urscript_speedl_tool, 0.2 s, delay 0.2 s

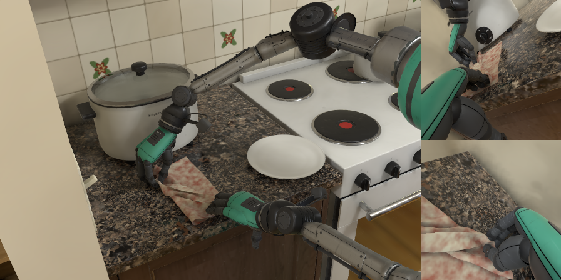R -168 654 834, -2 100 1, -80 -1 -61, 0, tips 16 44 121, 20 57 125, 4 55 123, -13 53 122, -28 55 110. L 19 679 699, -26 92 30, 61 40 -68, 96, tips 15 12 123, 21 -106 124, 4 -106 125, -13 -107 122, -28 -104 102. Camera 669, -3 54 84, 100 6 0

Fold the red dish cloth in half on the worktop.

speedl(in_tool([-0.002, -0.012, -0.045, -0.10, 0.04, 0.04]), a=5) # right
rq_move(255) # right
set_thumb([0.000, 0.000, 0.000]) # right
set_index([0.000, 0.000, 0.000]) # right
set_middle([0.000, 0.000, 0.000]) # right
set_ring([0.000, -0.005, 0.000]) # right
set_little([0.000, 0.000, 0.000]) # right
speedl(in_tool([-0.002, 0.002, 0.005, 0.01, 0.01, 0.01]), a=5) # left
rq_move(0) # left
set_thumb([0.000, 0.000, 0.000]) # left
set_index([0.000, 0.000, 0.000]) # left
set_middle([0.000, 0.000, 0.000]) # left
set_ring([0.000, 0.000, 0.000]) # left
set_little([0.000, 0.000, 0.000]) # left
